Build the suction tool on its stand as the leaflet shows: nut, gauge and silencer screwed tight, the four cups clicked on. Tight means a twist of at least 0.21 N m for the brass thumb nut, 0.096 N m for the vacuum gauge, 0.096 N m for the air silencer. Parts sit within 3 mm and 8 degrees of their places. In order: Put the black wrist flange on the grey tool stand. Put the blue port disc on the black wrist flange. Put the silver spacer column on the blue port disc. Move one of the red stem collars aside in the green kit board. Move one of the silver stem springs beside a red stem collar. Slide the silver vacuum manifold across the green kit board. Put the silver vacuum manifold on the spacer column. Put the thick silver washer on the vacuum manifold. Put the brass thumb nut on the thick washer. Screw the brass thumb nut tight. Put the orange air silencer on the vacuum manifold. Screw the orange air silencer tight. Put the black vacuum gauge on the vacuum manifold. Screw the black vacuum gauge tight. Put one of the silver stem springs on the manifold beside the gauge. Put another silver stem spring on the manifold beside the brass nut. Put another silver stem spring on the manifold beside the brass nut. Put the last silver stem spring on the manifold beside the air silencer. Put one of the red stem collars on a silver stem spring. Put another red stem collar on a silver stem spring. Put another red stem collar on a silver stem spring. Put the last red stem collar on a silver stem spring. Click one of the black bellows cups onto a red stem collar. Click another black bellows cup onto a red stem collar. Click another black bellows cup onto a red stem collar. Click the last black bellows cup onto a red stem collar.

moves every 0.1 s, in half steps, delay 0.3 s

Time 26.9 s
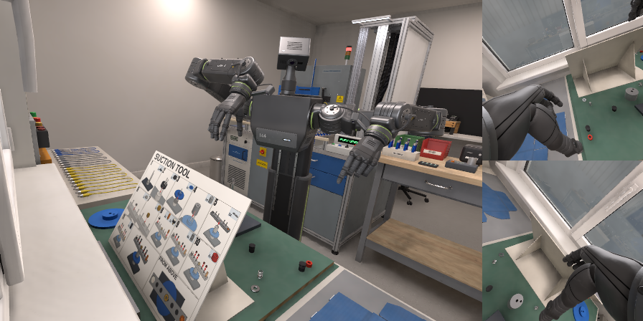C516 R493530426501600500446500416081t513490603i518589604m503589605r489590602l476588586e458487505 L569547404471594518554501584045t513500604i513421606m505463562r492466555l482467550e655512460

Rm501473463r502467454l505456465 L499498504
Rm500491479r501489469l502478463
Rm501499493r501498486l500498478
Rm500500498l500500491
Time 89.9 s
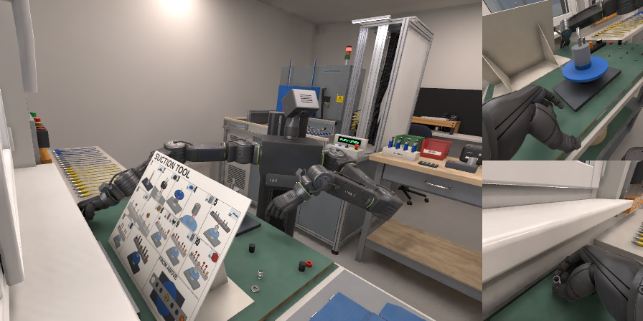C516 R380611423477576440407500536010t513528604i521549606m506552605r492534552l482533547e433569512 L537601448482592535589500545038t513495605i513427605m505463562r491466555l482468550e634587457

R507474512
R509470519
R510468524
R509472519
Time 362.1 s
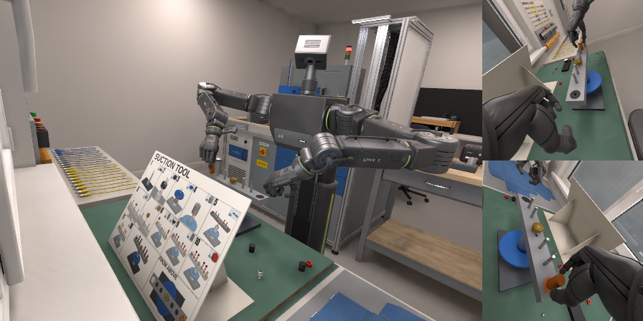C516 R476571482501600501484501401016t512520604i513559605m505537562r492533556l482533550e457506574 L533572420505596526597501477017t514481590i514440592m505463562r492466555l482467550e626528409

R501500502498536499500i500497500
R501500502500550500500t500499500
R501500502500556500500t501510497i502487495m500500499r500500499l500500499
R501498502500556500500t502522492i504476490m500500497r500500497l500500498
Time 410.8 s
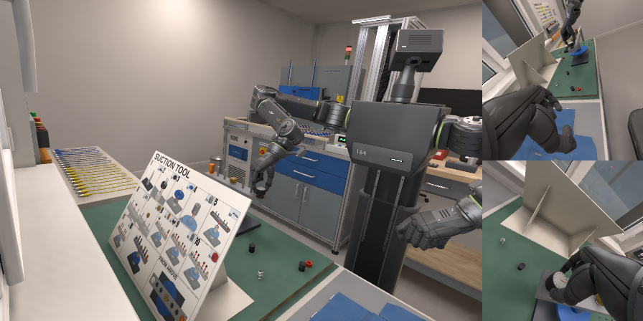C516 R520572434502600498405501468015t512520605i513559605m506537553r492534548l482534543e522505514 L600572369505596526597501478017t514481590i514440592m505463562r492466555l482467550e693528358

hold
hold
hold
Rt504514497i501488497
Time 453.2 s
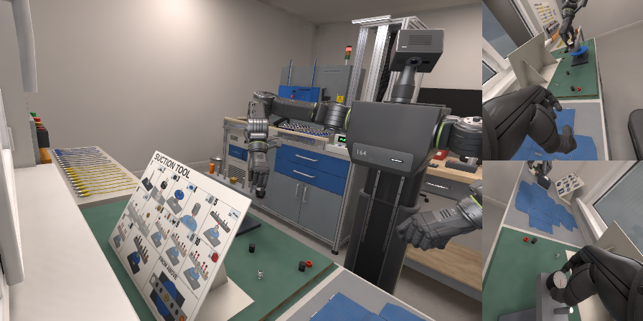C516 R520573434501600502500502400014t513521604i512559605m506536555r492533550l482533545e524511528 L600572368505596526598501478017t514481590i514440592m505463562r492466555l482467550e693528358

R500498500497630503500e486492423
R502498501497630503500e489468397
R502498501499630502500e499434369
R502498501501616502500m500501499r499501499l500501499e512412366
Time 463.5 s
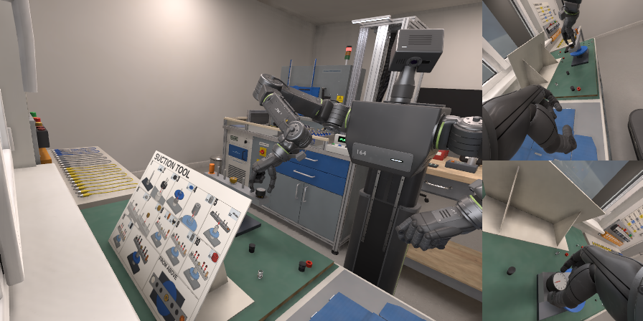C516 R520572434500600499400500492025t513513605i513565605m505536562r491534554l482533548e524496502 L600572368505596526598501478017t514481590i514440592m505463562r492466555l482467550e693528358

hold
hold
R499496502
hold
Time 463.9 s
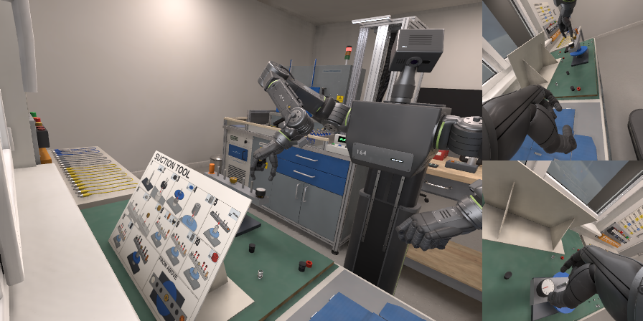C516 R520561434500600499400500492025t512513605i513565605m505536562r491534555l482533550e529485503 L600572368505596526597501478017t514481590i514440592m505463562r492466555l482467550e693528358

hold
Ri500501501
Rt500494501i501507502m499501510
Rt500486501i504514501m499511528
Rt500480499i506520499m499535540
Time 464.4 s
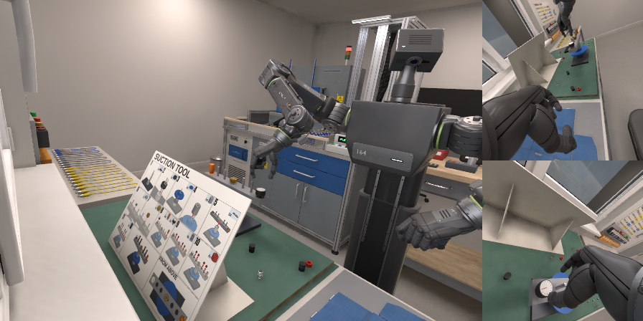C516 R520561434500600499400500492025t512513605i513565605m505536562r491534555l482533550e530483503 L600572368505596526597501478017t514481590i514440592m505463562r492466555l482467550e693528358

Rt500482497i505516497m500546532
Ri504510498m501542515
Rt500494499m501525502
hold
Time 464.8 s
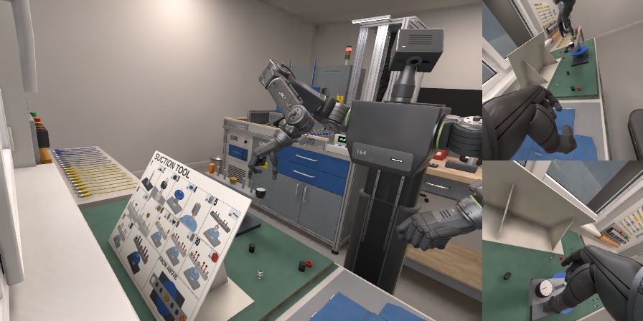C516 R520561434500600499400500492049t512501606i516579607m504546590r491534555l482533550e530483503 L600572368505596526598501478017t514481590i514440592m505463562r492466555l482467550e693528358

hold
hold
R499510466497488495500t500505501i500495501m500494500
R498522431492476492500t500511501i500489501m500488500
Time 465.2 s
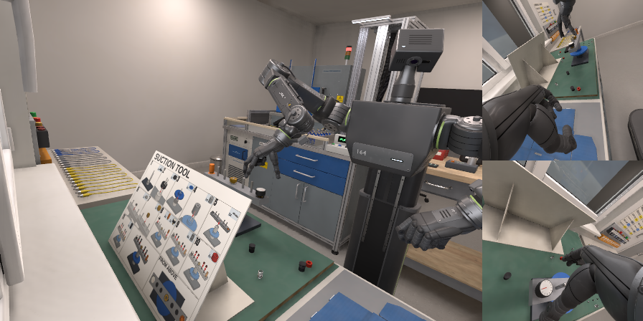C516 R520561434500600499400500492081t512489603i520589604m505589605r491534555l482533550e530483503 L600572368505596526597501478017t514481590i514440592m505463562r492466555l482467550e693528358

R497534399489466489500t500516501i500487500m500488500
R494540386487462486500t500513500i500489500m500488500e483560448
R493544384485460486500t500512500i500489500m500488500
R493548384483460485500t500513500i500487500m500488500
R492550386485460488500t500514500i500488500m500488500
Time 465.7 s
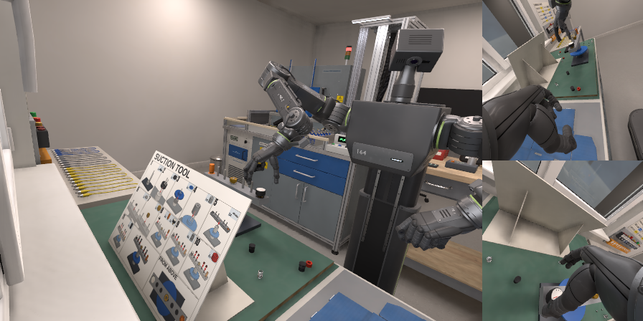C516 R520563428503600497401502485072t512497604i520581606m505581605r491534555l482533550e529486498 L600572368505596526598501478017t514481590i514440592m505463562r492466555l482467550e693528358

R492554392488460490500t500511500i500489500m500488500
R492572417498466501500t501504500i500498500m500498500
R493590442509474513500t500499500i500498500m500499500
R503600451513490522500t501500500i500499500m500499500e525576416
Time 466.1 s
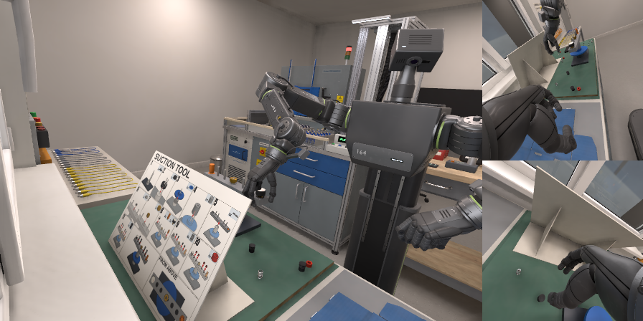C516 R518571406514599492408510461037t512515604i520564605m505565605r491534555l482533550e527496488 L600572368505596526597501478017t514481590i514440592m505463562r492466555l482467550e693528358

R515598446512502524500t500508498i500494499m500494499r500500499
R521582448504508522500t500501500i500498500m500498500r501500500
R520562458502508517500t500504499i500497499m500498499e533562439
R513544477t501510498i499494499m500495499r500500499l501500499e520552466 Le498502499
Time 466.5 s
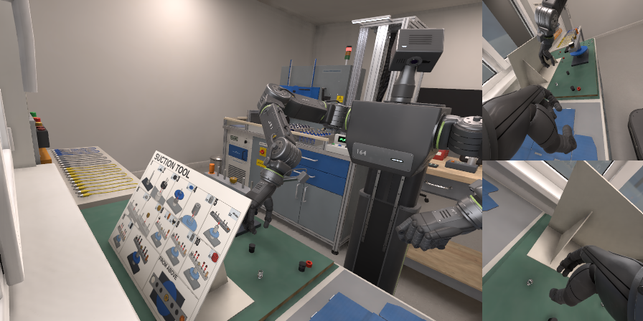C516 R517584394511599497415508447029t513519604i520559605m505560605r491534555l482533550e529507476 L600572368505596526598501478017t514481590i514440592m505463562r492466555l482467550e693528358

R507532491t500501500i500499500m500499500r499500500l501500500e510542488
R502522501t500507498i500497499m500496499r500500499l500500499
Rt499494502i501504501m500502501r500500501l500500501
Rm500502501
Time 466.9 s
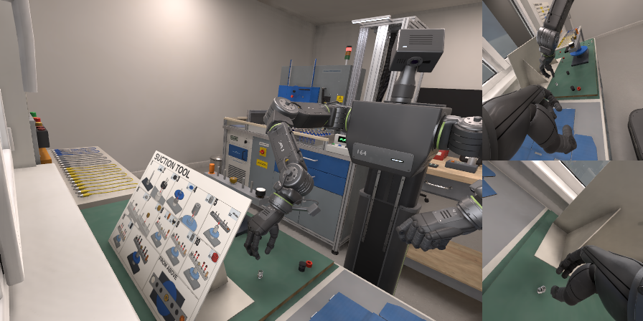C516 R519596386501600500413501451018t513525603i520555605m505556604r492534555l482533550e534517465 L600572368505596526598501478017t514481590i514440592m505463562r492466555l482467550e693528358

hold
Ri500501500
hold
hold
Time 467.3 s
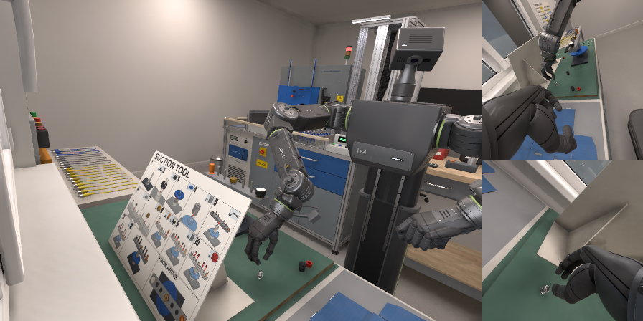C516 R519599386501600500413501451018t513525604i520555605m505555605r492534555l482533550e535520465 L600572368505596526598501478017t514481590i514440592m505463562r492466555l482467550e693528358

hold
R499498504
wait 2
R500514506e499520504
R502532507e501538502
R506546510e502550501
R506546508e506540500
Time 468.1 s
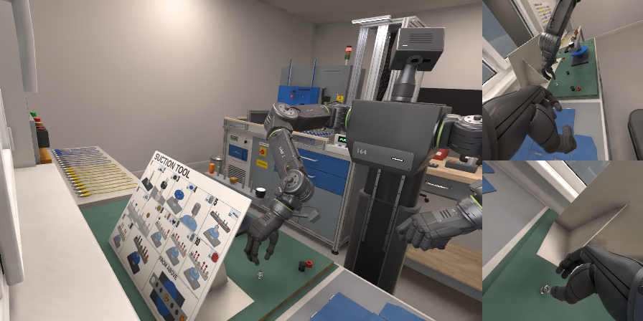C516 R519599386501600500413500451021t512522605i520556605m505556605r492534555l482533550e534520465 L600572368505596526598501478017t514481590i514440592m505463562r492466555l482467550e693528358

R506538508
R505526505
R503518505
R501514504
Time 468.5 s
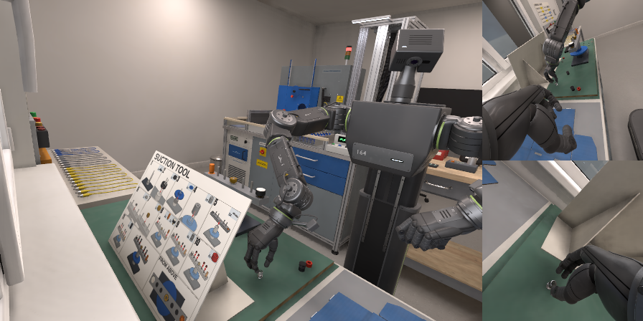C516 R520606387501600500413501451021t512522605i520556605m505556605r492534555l482533550e534526466 L600572368505596526597501478017t514481590i514440592m505463562r492466555l482467550e693528358

R499510504
hold
hold
hold
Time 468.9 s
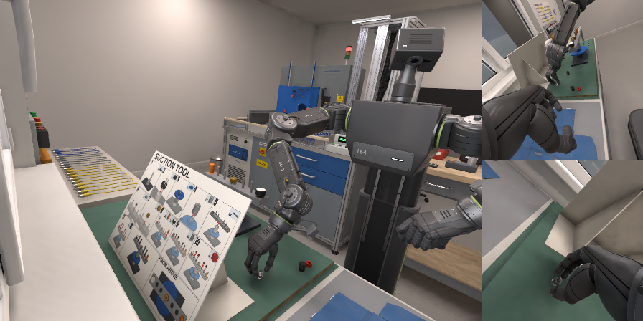C516 R520609387501600500413501451021t512522605i520556605m505556605r492534555l482533550e535529465 L600572368505596526598501478017t514481590i514440592m505463562r492466555l482467550e693528358

R501498502
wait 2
Rt500504500i500498500m500497500
Rt500506500i500496500m500495500
Rt500506500i500496500m500495500
Rt500506500i500496500m500495500
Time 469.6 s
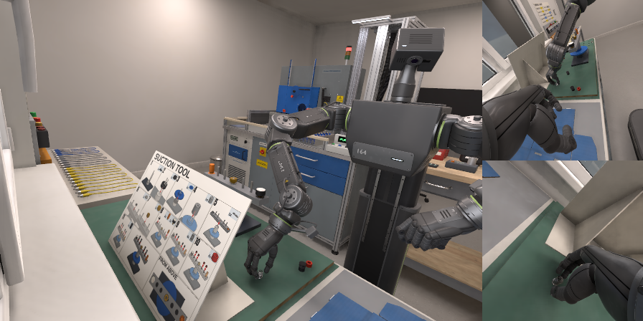C516 R520610387501600500413500451021t512523605i520556605m505556605r492534555l482533550e535529465 L600572368505596526598501478017t514481590i514440592m505463562r492466555l482467550e693528358

Ri500495500m500495500
hold
Rt500503499i499500500m500499499
Rt501505498r500500499l500500499
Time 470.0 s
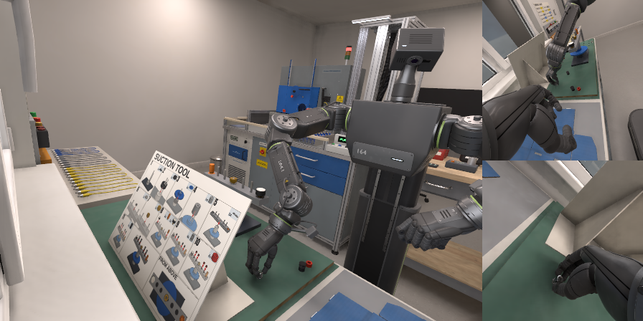C516 R520610387501600500413500451009t512529605i520552605m505550605r492534555l482533550e535529465 L600572368505596526598501478017t514481590i514440592m505463562r492466555l482467550e693528358

Rr500500498l500500498
Rt500503499i500499499
Ri500498499m500498499r500500498
hold
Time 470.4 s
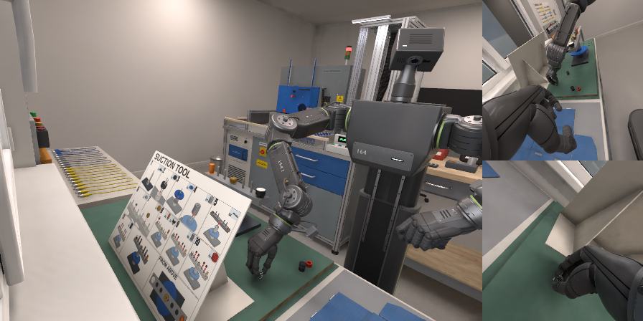C516 R520610387501600500413500451007t513531604i520552606m505550605r492534555l482533550e535529465 L600572368505596526598501478017t514481590i514440592m505463562r492466555l482467550e693528358

hold
hold
hold
R501490504
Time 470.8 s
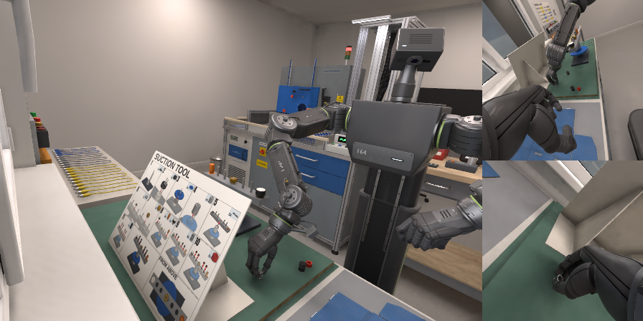C516 R520610387501600500413500451007t513531604i520551605m505550605r492534553l482533548e535529465 L600572368505596526597501478017t514481590i514440592m505463562r492466555l482467550e693528358

R501482504
R499472504
R499466502
R499462502
R501464502
R499472502
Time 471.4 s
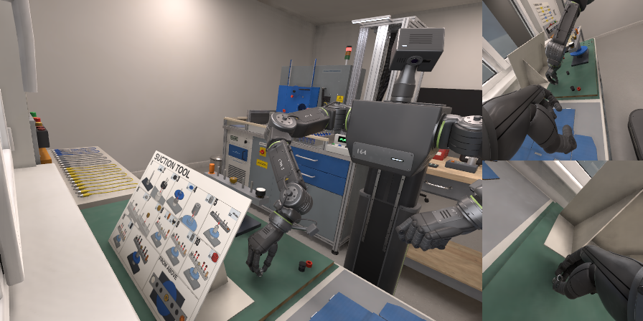C516 R520608387501600500413500451007t513531604i520551605m505550605r492534553l482533548e535528466 L600572368505596526597501478017t514481590i514440592m505463562r492466555l482467550e693528358

hold
hold
hold
hold
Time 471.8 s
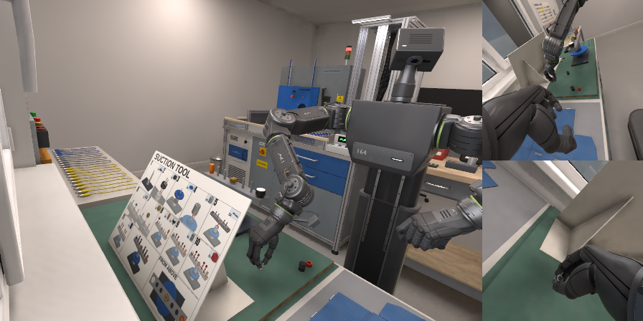C516 R520602387501600500413500451007t513531604i520551605m505550605r492534553l482533548e534525467 L600572368505596526598501478017t514481590i514440592m505463562r492466555l482467550e693528358

R504474532502488499500
R506448562502474499500e460448564
R508422585505462497500
R509412594505458495500
R507404595507458496500
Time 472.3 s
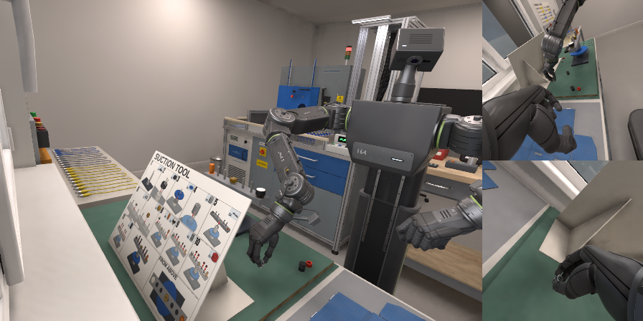C516 R520601388501600500413501450007t513531604i520551605m505550605r492534553l482533548e533524468 L600572368505596526597501478017t514481590i514440592m505463562r492466555l482467550e693528358

R501402596507462496500e473428613
R489400592507466496500
R481400590509468496500
R476406593507468498500
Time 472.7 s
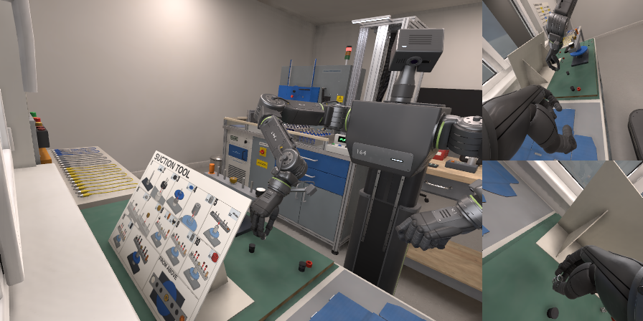C516 R521590399501600502424503435007t513531604i520551605m505550605r492534553l482533548e525513484 L600572368505596526597501478017t514481590i514440592m505463562r492466555l482467550e693528358

R476416601502468499500
R477432614498466501500e509486641
R479448621493466502500e518504654
R482464617491466502500e525518642
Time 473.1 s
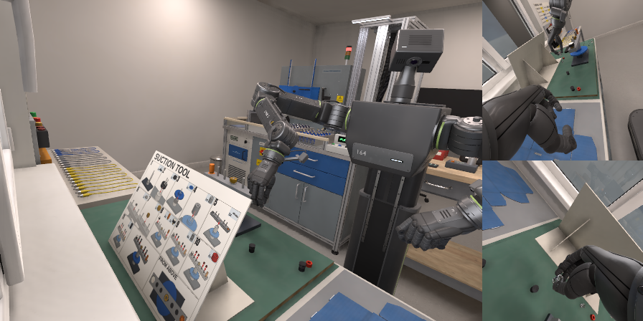C516 R519572416502600507440507420007t513531604i520551605m505550605r492534553l482533548e523502503 L600572368505596526598501478017t514481590i514440592m505463562r492466555l482467550e693528358

R484476602491470502500
R489494570494480500500
R493510540498488501500
hold
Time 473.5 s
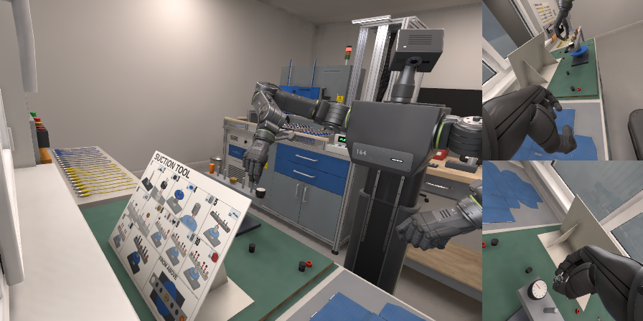C516 R515563432500600505454504411007t513531604i520551605m505550605r492534553l482533548e525502527 L600572368505596526598501478017t514481590i514440592m505463562r492466555l482467550e693528358

hold
hold
hold
hold
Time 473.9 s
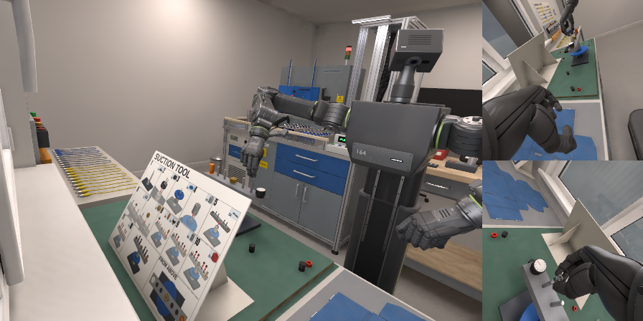C516 R513563443498600501464500407007t513531604i520551605m505550605r492534553l482533548e528506538 L600572368505596526598501478017t514481590i514440592m505463562r492466555l482467550e693528358

hold
R502500501
R502500499
hold
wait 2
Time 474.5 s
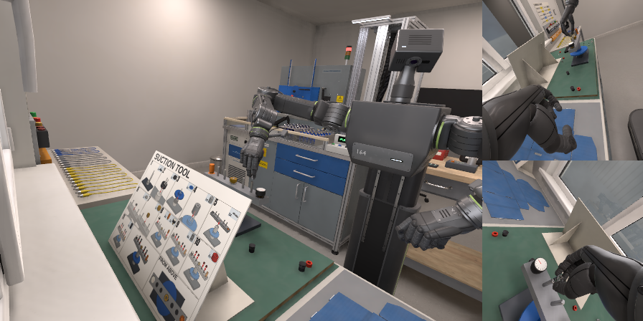C516 R513563443498600501465501407007t513531604i520551605m505550605r492534553l482533548e528506538 L600572368505596526598501478017t514481590i514440592m505463562r492466555l482467550e693528358

R500502500
R500504500499500498500
R499506498
R499506498
R501506498
